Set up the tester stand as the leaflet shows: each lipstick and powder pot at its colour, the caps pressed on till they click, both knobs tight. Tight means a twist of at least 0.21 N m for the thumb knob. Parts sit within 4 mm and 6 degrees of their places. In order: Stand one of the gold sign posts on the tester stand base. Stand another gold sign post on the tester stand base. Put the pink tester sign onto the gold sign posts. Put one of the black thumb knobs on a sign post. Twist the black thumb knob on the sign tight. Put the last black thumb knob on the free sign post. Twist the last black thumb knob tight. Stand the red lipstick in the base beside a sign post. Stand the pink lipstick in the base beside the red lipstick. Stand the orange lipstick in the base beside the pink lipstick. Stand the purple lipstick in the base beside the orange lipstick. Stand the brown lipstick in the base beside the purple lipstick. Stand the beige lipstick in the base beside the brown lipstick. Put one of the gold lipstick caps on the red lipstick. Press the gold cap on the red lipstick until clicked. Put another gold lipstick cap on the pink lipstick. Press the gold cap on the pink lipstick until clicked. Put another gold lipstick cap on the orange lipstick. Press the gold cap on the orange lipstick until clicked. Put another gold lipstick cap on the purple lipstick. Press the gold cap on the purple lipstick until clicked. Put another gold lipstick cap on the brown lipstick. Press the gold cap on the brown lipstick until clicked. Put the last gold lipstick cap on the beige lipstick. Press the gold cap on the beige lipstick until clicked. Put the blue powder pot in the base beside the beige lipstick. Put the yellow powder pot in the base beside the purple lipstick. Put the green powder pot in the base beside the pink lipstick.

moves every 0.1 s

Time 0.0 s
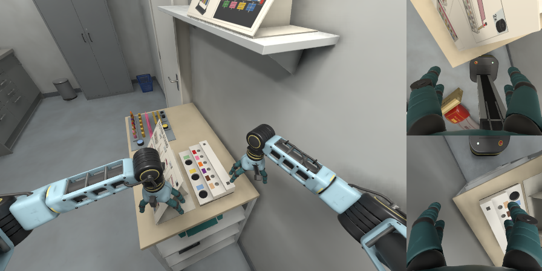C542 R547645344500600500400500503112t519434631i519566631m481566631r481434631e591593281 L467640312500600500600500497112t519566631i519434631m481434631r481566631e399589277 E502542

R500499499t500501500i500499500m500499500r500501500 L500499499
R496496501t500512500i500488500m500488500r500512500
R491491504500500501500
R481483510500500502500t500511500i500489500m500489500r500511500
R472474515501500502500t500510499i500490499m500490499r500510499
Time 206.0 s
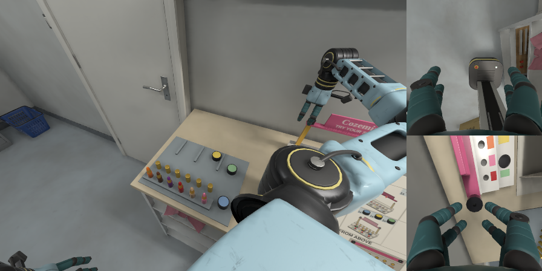C545 R604604378500600500450500414038t519472631i519526631m481523630r481477630e599555302 L414643253500600500563500577112t519566631i519434631m481434631r481566631e400589177 E450545

R497499487500428500500e504500489
R499499487500429500500e504502488
R501499487500429500500e504503490
R503499488500429500500e503501490
R505499489500432500500e502500492
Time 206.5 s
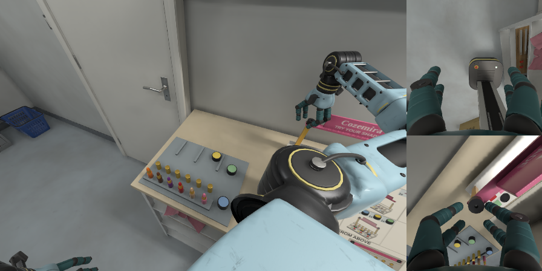C545 R604604374500600500547500412036t519474631i519526631m481525631r481475631e601556297 L414644253500600500563500577112t519566631i519434631m481434631r481566631e400589178 E450545

R505500492500451500500m500501500
R503499495500473500500
hold
hold
hold
hold
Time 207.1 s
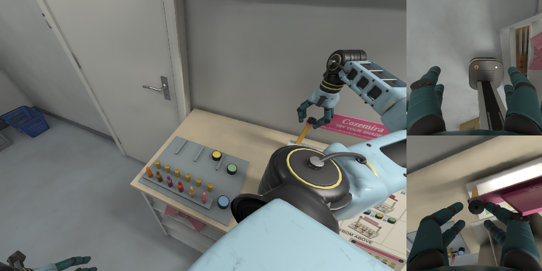C545 R605603372500600500573500432036t519474631i519526631m481526631r481475631e601554296 L414642253500600500563500577112t519566631i519434631m481434631r481566631e400589178 E450545

R500500497t500511500i500488500m500489500r500511500
R501500497
R501500497500503500500t500511500i500488500m500489500r500511500
R499499499500508500500t500500499i500495498m500498499r500502499
R497499502499527500500t500512494i500477489m500483491r500517491
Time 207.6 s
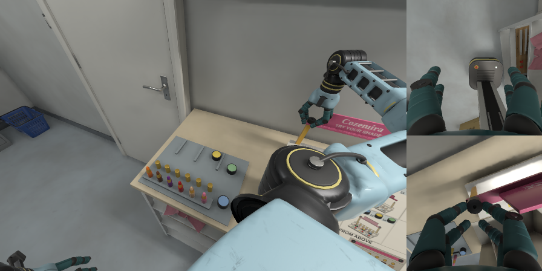C545 R605603372500600500570500428023t519481631i519520632m481516630r481485630e601554296 L414642253500600500563500577112t519566631i519434631m481434631r481566631e400589178 E450545

R495500505500546500500t500524487i500462476m500468479r500531479e499501507
R495500508500561500500t500529483i500457469m500463473r500536473e497502509
R496499509500564500500t500527484m500473480r500526480
R498499506500547500500t500530483i500455468m500471479r500528479
R499498503500526500500
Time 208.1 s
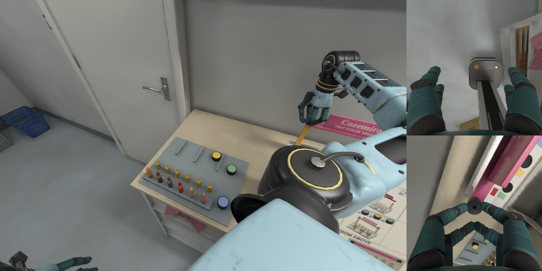C545 R604605375500600499503499400019t518483629i519518631m481505625r481495625e600555299 L414643253500600500563500577112t519566631i519434631m481434631r481566631e400589178 E450545

R499498500501510500500t501529484
hold
hold
hold
R499498501500512500500
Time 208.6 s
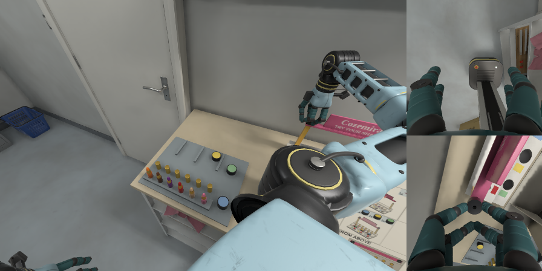C545 R604604375500600500498500400019t518483629i519518631m481504626r481495625e600555299 L413643253500600500563500577112t519566631i519434631m481434631r481566631e400589177 E450545

R499498503500522500500
R500499503500522500500
hold
hold
R499498499
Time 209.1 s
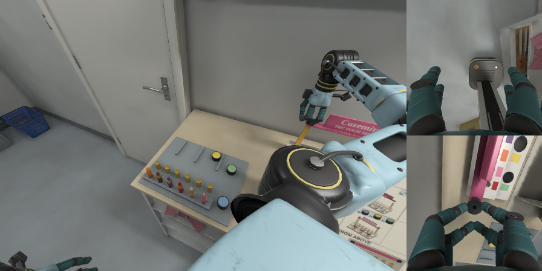C545 R604605376500600499478499402019t518483629i519518631m481504626r481495625e600555300 L413643253500600500563500577112t519566631i519434631m481434631r481566631e400589177 E450545

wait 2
Rt500516494i500474488m500484491r500516491
Rt500499500i500499500m500501500r500501500
Rt500498500i500502500m500502500r500498500
Rt500496500i500504500m500504500r500496500
Rt500493501i500507500m500511502r500488502
Rt501491501i500507500m500514504r500486504
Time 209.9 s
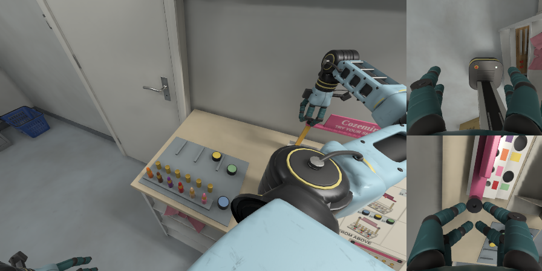C545 R604604376500600499478499403031t518477630i519524631m481512627r481488627e600555300 L414643253500600500563500577112t519566631i519434631m481434631r481566631e400589177 E450545

Rt501495501i500505500m500515504r500486504
Ri500502500m500511503r500489503
Rm500507502
Rm500504501r500495501
hold
Rm500502500
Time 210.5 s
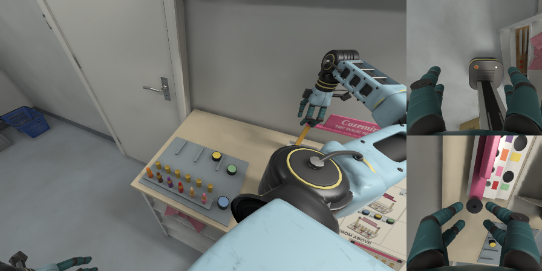C545 R604604376500600499477499403037t519474631i519527631m481526631r481474631e600555300 L414643253500600500563500577112t519566631i519434631m481434631r481566631e400589178 E450545

hold
hold
R500491498t500502500i500494499m500495499r500504499e500504501 Le499506501
R499483498t500513496i500478493m500479493r500520494e499504502
R494480497t500503499i500493498m500494499r500505499e499501501
R486482496500499501500t500515495i500478491m500479492r500522492 Le499501501
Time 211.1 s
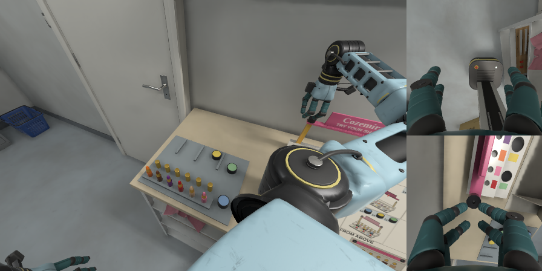C545 R603597376500600500477500403018t519481629i519515628m481515628r481484628e600553300 L414640253500600500563500577112t519566631i519434631m481434631r481566631e400588178 E450545

R471488492500499502500t500496502i500508503m500508503r500493503e502500495
R456491489500498503500m500508503 Le500497500
R442495486500497504500e502505495
R434497484500497504500e501503497
R430498482499497505500e500500500
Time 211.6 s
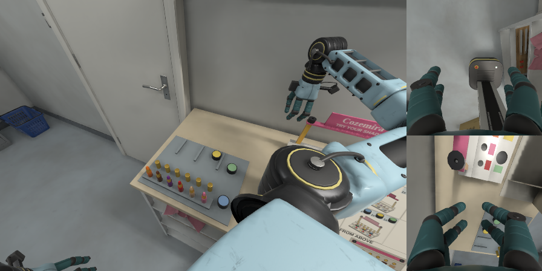C545 R583595372497600500481499402027t519478631i519521631m481521631r481479631e601554298 L414641253500600500563500577112t519566631i519434631m481434631r481566631e400588178 E450545

R428500481499497505500i500501500e499504504
R429501481499496505500
R428502481499496506500
R429503481499496506500
R428503480499497506500
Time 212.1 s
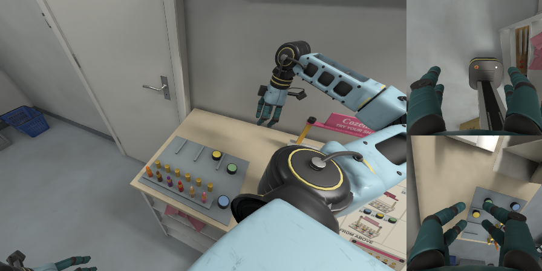C545 R554596365491600499486498401028t519478631i519522631m481522631r481478631e600555301 L414641253500600500563500577112t519566631i519434631m481434631r481566631e400589178 E450545

R429503480499497506500e491502522
R429503480499497506500e489504526
R429504480500496506500e486505529
R429504479500496506500
R429504478500496506500
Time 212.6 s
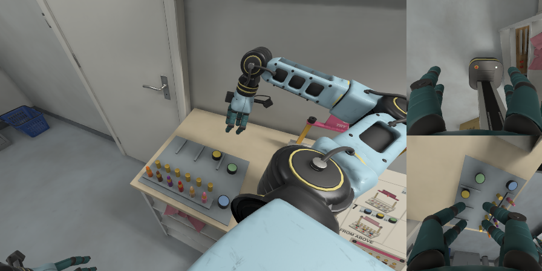C545 R525598357484599498490496401028t519478631i519522631m481522631r481478631e595556312 L414641253500600500563500577112t519566631i519434631m481434631r481566631e400589178 E450545

R429504478500496507500
R429504477500497507500
R429504476500497507500
R430503475500497507500
R430502474500496508500
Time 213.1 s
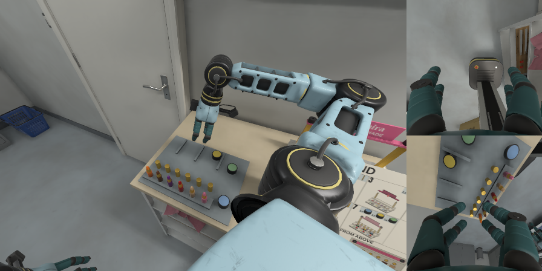C545 R499599349477597497495496400028t519478631i519522631m481522631r481478631e583555327 L414641253500600500563500577112t519566631i519434631m481434631r481566631e400589178 E450545

R431502474501497509500
R431502473501497509500
R432502472502497510500
R432502470501497510500
R432501469501496511500e448502523
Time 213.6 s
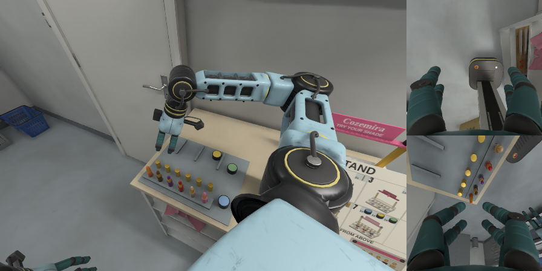C545 R468600338466594497500497400028t519478631i519522631m481522631r481478631e565556340 L414641253500600500563500577112t519566631i519434631m481434631r481566631e400589178 E450545

R433501469501496511500e447501520
R434502470502496511500e447501515
R438504472502496511500
R447504475502496510500
R460504480501496509500
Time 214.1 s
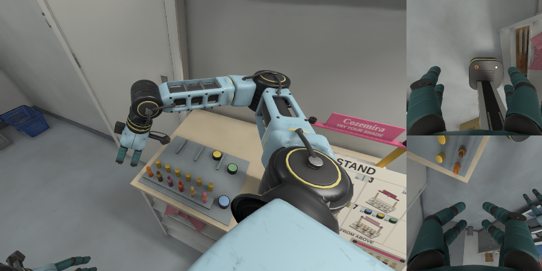C545 R443602327454589497506500400028t519478631i519522631m481522631r481478631e544557346 L414641253500600500563500577112t519566631i519434631m481434631r481566631e401589178 E450545

R476502488
hold
hold
hold
R500500499
hold
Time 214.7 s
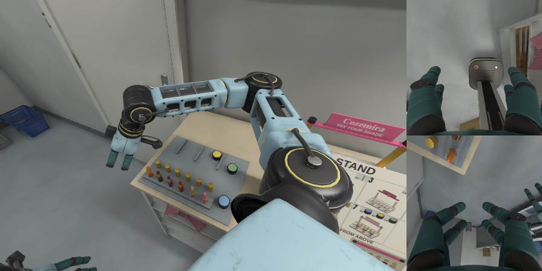C545 R438602325450587496508500400028t519478631i519522631m481522631r481478631e539559346 L414641253500600500563500577112t519566631i519434631m481434631r481566631e401589177 E450545

B498500495
B493502482
B486505464
B480507448
B476508438
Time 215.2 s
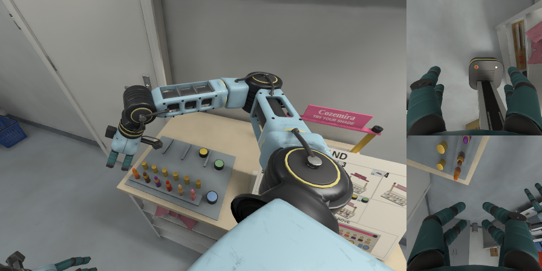C545 R439603324450587496508500400028t519478631i519522631m481522631r481478631e541558345 L415641252501600500563500577112t519566631i519434631m481434631r481566631e402588177 E450545

R502498498 B475508436
B478507442
B483505456
B490503474
hold
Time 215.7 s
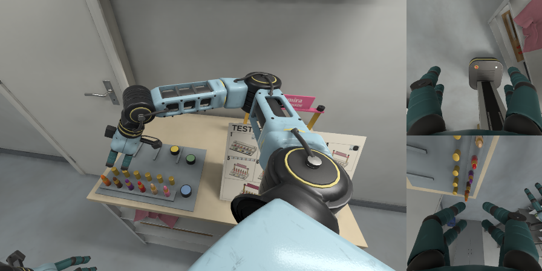C545 R437602325450587496508500400028t519478631i519522631m481522631r481478631e538559347 L414641253500600500563500577112t519566631i519434631m481434631r481566631e400589178 E450545

hold
hold
hold
hold
R501498494500503498500e492504500 Le499506501
